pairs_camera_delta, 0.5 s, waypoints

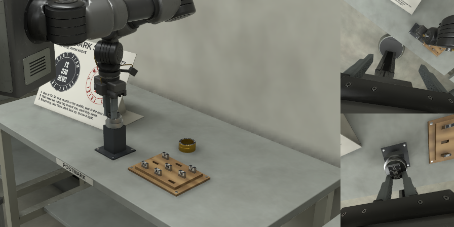R -196 0 1862, -2 92 40, 70 30 -65, 24. L -358 -333 1703, -2 92 40, 92 17 -35, 110. Camera 890, 1 -92 -40

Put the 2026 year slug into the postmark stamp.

R: position x=+0 y=+1 z=+0 rotation rx=+0.1 ry=+0.0 rz=-0.1 grip=+16 | L: position x=+0 y=+0 z=+0
